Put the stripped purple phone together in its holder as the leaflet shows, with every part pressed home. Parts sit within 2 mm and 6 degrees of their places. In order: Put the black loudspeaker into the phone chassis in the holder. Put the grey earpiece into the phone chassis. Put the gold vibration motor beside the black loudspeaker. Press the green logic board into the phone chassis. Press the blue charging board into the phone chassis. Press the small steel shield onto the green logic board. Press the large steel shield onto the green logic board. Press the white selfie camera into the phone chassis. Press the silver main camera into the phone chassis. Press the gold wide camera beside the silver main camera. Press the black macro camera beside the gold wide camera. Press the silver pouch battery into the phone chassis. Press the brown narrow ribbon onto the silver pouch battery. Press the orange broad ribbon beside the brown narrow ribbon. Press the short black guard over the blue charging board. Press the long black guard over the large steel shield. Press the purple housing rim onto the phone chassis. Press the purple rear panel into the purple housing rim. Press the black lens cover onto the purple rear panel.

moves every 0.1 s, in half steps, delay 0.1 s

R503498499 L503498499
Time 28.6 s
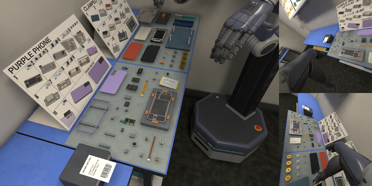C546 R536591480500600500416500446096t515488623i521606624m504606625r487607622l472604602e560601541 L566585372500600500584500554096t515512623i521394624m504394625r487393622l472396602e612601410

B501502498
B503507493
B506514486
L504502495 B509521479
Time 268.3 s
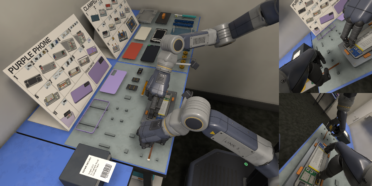C546 R517652381483598503470498405085t515495625i523595626m506595626r490543556l478542551e593616448 L510653339500600500596500471006t518469606i518438608m506456574r490460566l479461560e598637302

Ri500503500l500499503
Rt500499500r500499506l501499505
R503496499i500501500l500500503
R503492499r500500504l500500503
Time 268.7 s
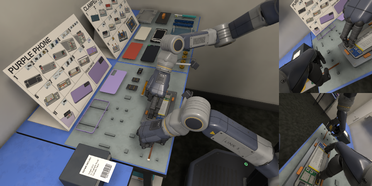C546 R517652381483598503470498405089t515495625i523598626m506599626r490541562l479540556e593616448 L510653339500600500596500471006t518469606i518438608m506456574r490460566l479461560e598637302

R501488498r500500502l500500502
R501486498r500500503l501499503
R502486501
hold
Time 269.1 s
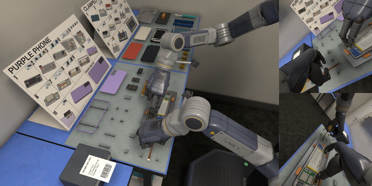C546 R517649381483598503470498405089t514494625i523599626m506599626r490541565l479539559e592615448 L510653339500600500596500471006t518469606i518438608m506456574r490460566l479461560e598637302

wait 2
Ri500501500
Rt501498499i498502499m499486498
Rt501496499i495504499m498459483
Rt501494499i493505498m499449460
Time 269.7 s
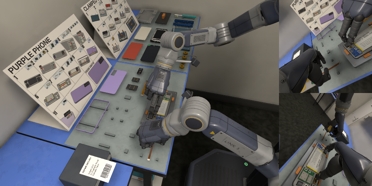C546 R517649381483598503470498405089t515494624i523600626m506596625r490541566l479539560e592615448 L510653339500600500596500471006t518469606i518438608m506456574r490460566l479461560e598637302

Rt500495499i494504498m501464455
Rm501485468
hold
Rm500499495
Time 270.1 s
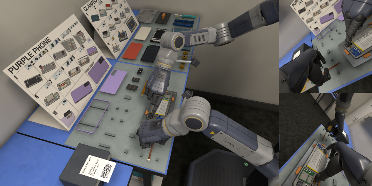C546 R517649381483598503470498405071t515488623i516605624m506545579r490541566l479539560e592615448 L510653339500600500596500471006t518469606i518438608m506456574r490460566l479461560e598637302

hold
hold
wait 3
R503500499499502497500t500507502i500492502
R503502499500504496500t500510503i500488503m501500499r500500499l500500499
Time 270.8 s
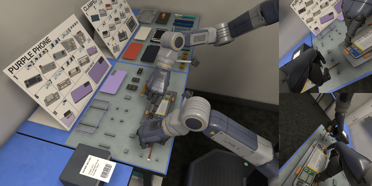C546 R517649381483598503470498405071t515488623i515605623m506544574r490541566l479539560e592615448 L510653339500600500596500471006t518469606i518438608m506456574r490460566l479461560e598637302

R504504500500506496500t500507501i500491502m501500500r500499500l500500499
R504504501498506495500t500510499i500489496l500500499
R504506501498506493500t500508498i500490491l500500501
R504508501498508493500t500508495i500488486l500500501
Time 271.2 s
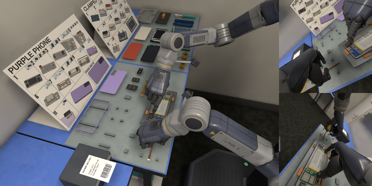C546 R517650381487599503466498406051t515500625i515589624m507544574r490540566l479539559e592615448 L510653339500600500596500471006t518469606i518438608m506456574r490460566l479461560e598637302

R506508502496508492500t500509490i501489486
R506510502496508492500t500511484i501490491r500501500
R504510500498508493500t500511487i501490496
R504512500498508493500t500504492i500498499
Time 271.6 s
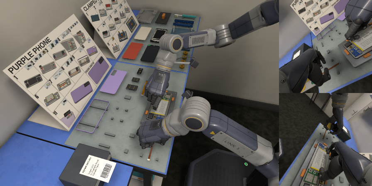C546 R518652382493600501460499408031t516514612i516575608m507544574r490540566l479539560e593616447 L510653339500600500596500471006t518469606i518438608m506456574r490460566l479461560e598637302

R504512500498506493500t500503497i500495500
R504512501498506493500t501504499i501495500
R504510500498506495500t501505500
R504510500499504497500t501505500i501495500
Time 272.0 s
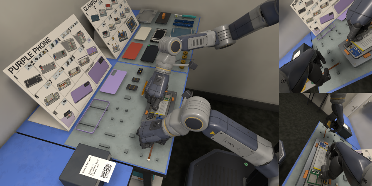C546 R519655382499600500455500411022t516519607i517568608m507544574r490541566l479539560e593617446 L510653339500600500596500471006t518469606i518438608m506456574r490460566l479461560e598637302

R502506501501502498500i500495500
Rt500504500i500495500
Rt500504500i500495500
Rt501504500i501495500
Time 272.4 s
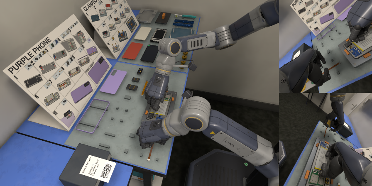C546 R519656382500600500454500411014t517524607i518562608m507544574r490541566l479539560e593618446 L510653339500600500596500471006t518469606i518438608m506456574r490460566l479461560e598637302

Rt501505500i501495500
Rt501505500i501495500
Rt500505500i500495500
Rt500504500i500495500
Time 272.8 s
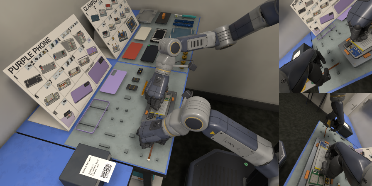C546 R519656382500600500454500411005t518530607i519556608m507544574r490541566l479539560e593618446 L510653339500600500596500471006t518469606i518438608m506456574r490460566l479461560e598637302

Rt500504499i501495499
Rt500504499
R503500499t500504500
R503504499t500504500
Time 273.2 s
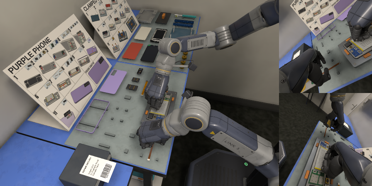C546 R519656382500600500454500411000t518535606i520551608m507544574r490541566l479539560e593618446 L510653339500600500596500471006t518469606i518438608m506456574r490460566l479461560e598637302

R503510499t500504500
R502514501t500504500
R502514501t500504500
Ri499500501
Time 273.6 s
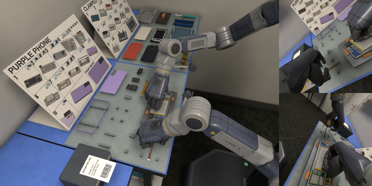C546 R519657382500600499454499411000t518539606i520551606m507544574r490541566l479539560e594618445 L510653339500600500596500471006t518469606i518438608m506456574r490460566l479461560e598637302

hold
Rt500503501
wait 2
Rt501500500
R502512501t501504498i501497499m500500498r500500498l500500498
Rt501507496i501494497m500500497r500500497
Rt501509496i501493497m500500497l501500497
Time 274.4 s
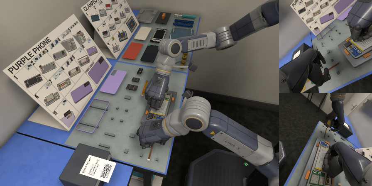C546 R519657382500600499454499411000t517540605i520551606m507544573r490541565l479539559e594618445 L510653339500600500596500471006t518469606i518438608m506456574r490460566l479461560e598637302

R502510501i501493497m500500497r500500497l501501497
Rm500500497r500500497
Rm500500497r500500497l500500498
R504508500m500500497r500500497l500500498
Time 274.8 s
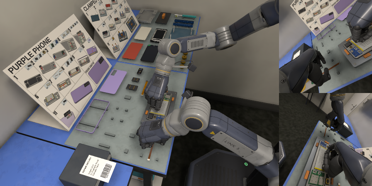C546 R519657382500600499454499411000t517541605i521550606m507544569r490541562l479540556e594618445 L510653339500600500596500471006t518469606i518438608m506456574r490460566l479461560e598637302

R504494501501504498500m500500497l500500498
R503478503500508500500m500500497r500501497l500501498
R500472504499510502500i500492496m500500497l500501498
R500476506500514500500t501508495m500500497r500501498l500501498
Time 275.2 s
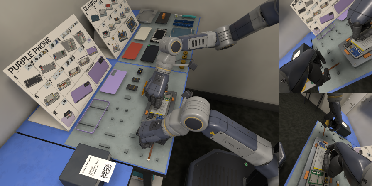C546 R519654382500600499450499413000t517541606i521550607m507544566r490541558l479540553e594618446 L510653339500600500596500471006t518469606i518438608m506456574r490460566l479461560e598637302

R496482511502518501500t502509495m500501498r499501498
R494484515502522501500i501492495l500501499
R494488521500528500500m500501499r499501499
R492488527500532500500
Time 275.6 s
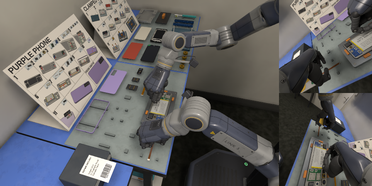C546 R518650385500600500438500422000t517541606i520550607m507545563r490542556l478542551e595618446 L510653339500600500596500471006t518469606i518438608m506456574r490460566l479461560e598637302

R489490530500534500500t502506497i501495497m500499502r500500501l500499501
R488494532500536500500t501501499i499501499m500499506r500499504l501497503
R488496532500536500500t501496500i499507500m500498508r500500506l501498507e511504500
R488496532500536500500t501497501i499505501m499499508r500499505
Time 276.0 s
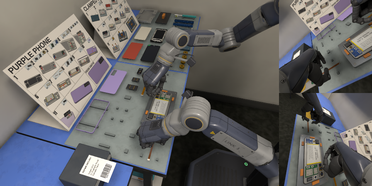C546 R515649392500600499419500441000t517540606i519552607m507544567r490541559l479540553e599620446 L510653339500600500596500471006t518469606i518438608m506456574r490460566l479461560e598637302

R489500530502536501500t500495501i499507501m499500505l500500504
R490502526502536501500t500496500r500500502
R490500526500536500500t500495500i499505500m500501502r500500502l500500502
R490502526500536500500r500500502
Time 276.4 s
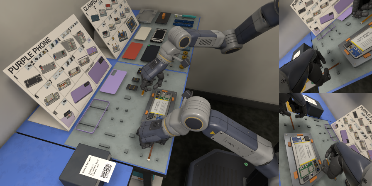C546 R512649399500600499406500466001t517535606i518559608m506543573r490541563l479539558e601622444 L510653339500600500596500471006t518469606i518438608m506456574r490460566l479461560e598637302

R492504527503534499500t500497500i499503500m500500501r500500502
R492506527502534501500t500496500i500504500r500499501
R492506527500532500500t500497500i500503500r500499501
R492506527500530500500t500497500i500502500e495502496
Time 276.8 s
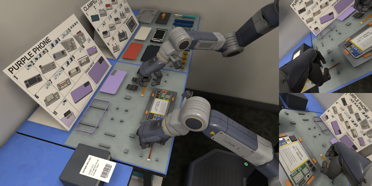C546 R510650405500600499400500492008t517531606i518563608m506544574r490540565l479539560e602624441 L510653339500600500596500471006t518469606i518438608m506456574r490460566l479461560e598637302

R490506526502528501500
R491508524502526501500
R492510521500524500500
R493512519500522500500
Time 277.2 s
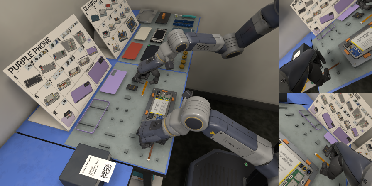C546 R508652411500600500401500513011t518529606i518565608m506544574r490540566l479539560e601625440 L510653339500600500596500471006t518469606i518438608m506456574r490460566l479461560e598637302

R494518517500518500500
R496524516502514501500
R499516508502508501500
hold
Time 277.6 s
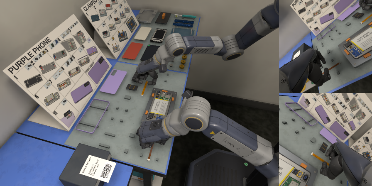C546 R506656415500600500403500526011t518529606i518565608m506544574r490540566l479539560e601626438 L510653339500600500596500471006t518469606i518438608m506456574r490460566l479461560e598637302

hold
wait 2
L503506499
L503514499
L501520498
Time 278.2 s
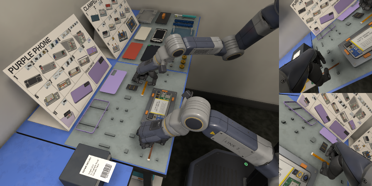C546 R506656415500600500404500526011t518529606i518565608m506544574r490540566l479539560e601626438 L510654339500600500596500471006t518469606i518438608m506456574r490460566l479461560e598637302

L500522496
L500522494
L502522494
L501520496
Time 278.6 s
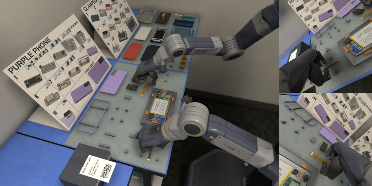C546 R506656415500600500403500526011t518529606i518565608m506544574r490540566l479539560e601626438 L510659338500600500596500471006t518469606i518438608m506456574r490460566l479461560e601637301

L501516498
L501508498
hold
hold
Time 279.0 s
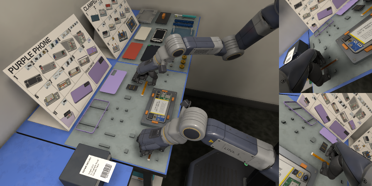C546 R506656415500600500403500526011t518529606i518565608m506544574r490540566l479539560e601626438 L510662337500600500596500471006t518469606i518438608m506456574r490460566l479461560e602637300

hold
L503500499501498498500t500495500i500505500
hold
L502500501500500500500i501505500
Li501505500
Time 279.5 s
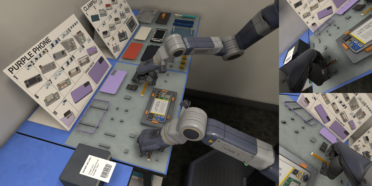C546 R506656415500600500403500526011t518529606i518565608m506544574r490540566l479539560e601626438 L510663337501600500596499472001t518465606i518441608m506457574r490460566l479461560e602637301

Lt500499500i501505500
Lt500499500i500505499
Lt500498500i500504499
Lt500497500
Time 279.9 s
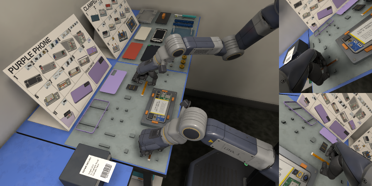C546 R506656415500600500403500526011t518529606i518565608m506544574r490540566l479539560e601626438 L510663337500600500596500472000t518463606i519447608m506457574r490460566l479461560e602637300

Lt500500499i500501500
Lt500498498i500503498m500500498r500500498l500500499
R502500501i500499500 Lt500497498i501504498m500500497r500500497l500500497
R500502504t500501500 Li501504498m500500497
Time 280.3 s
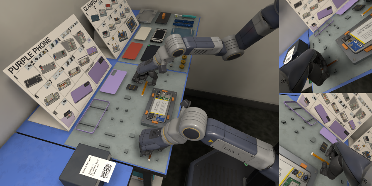C546 R506656415500600500403500526011t518529606i518565608m506544574r490540566l479539560e601626438 L510663337501600500596499472000t518463606i519448608m506457573r490460565l479461559e602637300

R502504507 Lm500500497r500500497l500500497
R501506509t500503499i500497499m500500499l500500499 Lt501496499m500500497r500500497l500500497
R501508509t500503500i500498500m501500500 Li500504498m500500497
R502510507t500502499i500497499m500500499 Lm500500497r500500497l500499498
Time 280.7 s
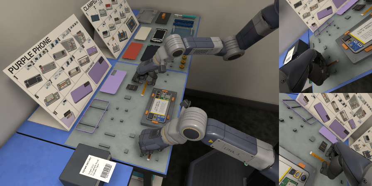C546 R506658416500600500403500526008t518530606i518563608m506543574r490540566l479539559e602626438 L510663337500600500596500472000t517462606i519449608m506457569r491460562l479461555e602637300

R500512504t500501500i500500501m500500501
R501512503t500502499i500497499m499500500r500500499 Lm500500497r499499498l500499498
R502512501t500500501i500501500m500500501r501500500l500500501
R503512499
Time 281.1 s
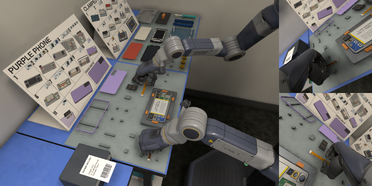C546 R506661417500600500403500526004t518533605i518561608m506543574r490540565l478539559e603627438 L510663337501600500596499472000t518461606i519449608m507456566r490460559l479460553e602637300

R501510498r500500501 Li501504498m500499499r500499499l500499499
R500506500
hold
hold
